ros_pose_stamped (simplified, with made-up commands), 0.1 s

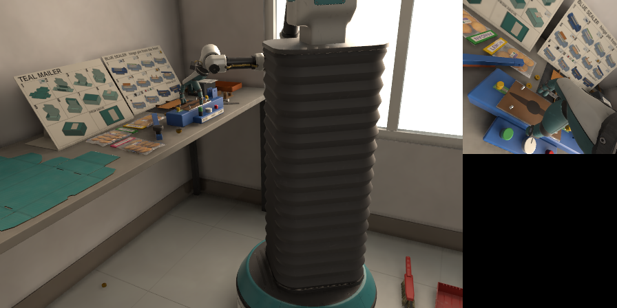R 398 -412 859, 0 2 -100, 79 -61 -1, 79, tips 15 0 124, 24 94 126, 6 94 125, -10 40 66, -22 39 60. Base. Camera 397 1229 1277, -9 -92 -38, -99 12 -5
pose: {position: {x: 0.3978, y: -0.4125, z: 0.8593}, orientation: {x: -0.897, y: -0.441, z: -0.004, w: 0.010}}
gripper: {position: 0.0794}
thumb: {thumb_x: 0.0146, thumb_y: -0.0004, thumb_z: 0.1245}
index: {index_x: 0.0239, index_y: 0.0941, index_z: 0.1257}
middle: {middle_x: 0.0063, middle_y: 0.0940, middle_z: 0.1253}
ring: {ring_x: -0.0096, ring_y: 0.0399, ring_z: 0.0662}
little: {little_x: -0.0217, little_y: 0.0388, little_z: 0.0599}
base: {forward: 0.0000, left: 0.0000, turn_left: 0.000}

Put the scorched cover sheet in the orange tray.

pose: {position: {x: 0.3987, y: -0.4125, z: 0.8549}, orientation: {x: -0.897, y: -0.441, z: -0.004, w: 0.010}}
gripper: {position: 0.0779}
thumb: {thumb_x: 0.0147, thumb_y: 0.0022, thumb_z: 0.1245}
index: {index_x: 0.0238, index_y: 0.0915, index_z: 0.1257}
middle: {middle_x: 0.0062, middle_y: 0.0911, middle_z: 0.1253}
ring: {ring_x: -0.0096, ring_y: 0.0399, ring_z: 0.0665}
little: {little_x: -0.0215, little_y: 0.0388, little_z: 0.0600}
base: {forward: -0.0001, left: -0.0001, turn_left: 0.000}
